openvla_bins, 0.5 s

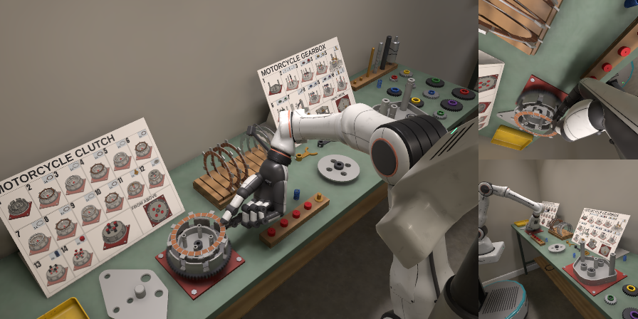R -28 155 1036, -73 55 -40, 26 77 59, 0, tips 21 59 176, 23 76 178, 9 64 89, -14 60 80, -31 59 72. Base. Camera 1727, -1 -78 -63

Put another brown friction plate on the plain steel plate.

128 138 136 133 128 129 1 128 128 128 128 128 128 128 128 128 128 128 128 128 128 128 128 128 128
